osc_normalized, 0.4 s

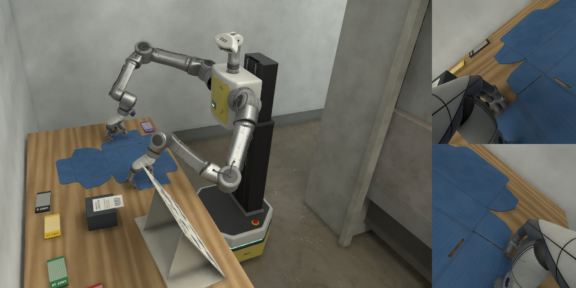R 646 -184 9, -14 0 -99, 99 0 -14, 28, tips 15 21 122, 16 82 124, 7 47 80, -11 43 71. L 618 261 19, -9 0 -100, -99 5 9, 59, tips 12 -13 134, 24 -89 135, 7 -89 135, -11 -90 132. Base. Camera 902 1604 1009, -38 -78 -50, -91 41 5

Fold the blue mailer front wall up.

[-0.060, 0.038, 0.005, 0.000, 0.000, 0.000, 0.47, 0.000, 0.000, 0.000, 0.004, -0.012, -0.011, 0.000, 0.000, 0.000, 0.000, 0.000, 0.000, -0.010, 0.031, 0.000, 0.000, 0.000, 0.000, -0.14, 0.000, 0.000, 0.000, 0.000, 0.000, 0.000, -0.006, 0.006, -0.001, 0.000, 0.000, 0.000, 0.000, 0.000, 0.000]
